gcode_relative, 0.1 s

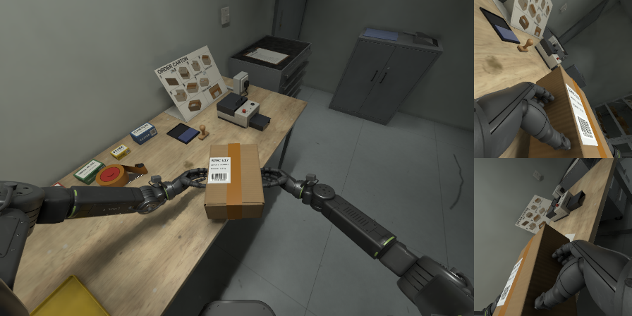R 524 -94 1007, -1 100 -1, 95 1 -31, 74, tips 10 -3 104, 17 83 105, 1 84 104, -10 84 102, -23 82 89. L 521 114 1008, 1 -100 0, -95 -1 31, 73, tips 9 1 105, 17 -82 105, 2 -87 104, -11 -83 102, -23 -82 89. Base. Head 0 49. Camera 134 2 1560, 66 0 -75, 0 -100 0

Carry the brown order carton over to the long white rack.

T1 G91 G1 X-0.3 Y-0.5 Z0.1 A0.0 B0.0 C0.0 S72.8
T2 G91 G1 X-0.3 Y-0.5 Z0.2 A0.0 B0.0 C0.0 S73.9
M100 (base) 0.3 -0.1 0.0
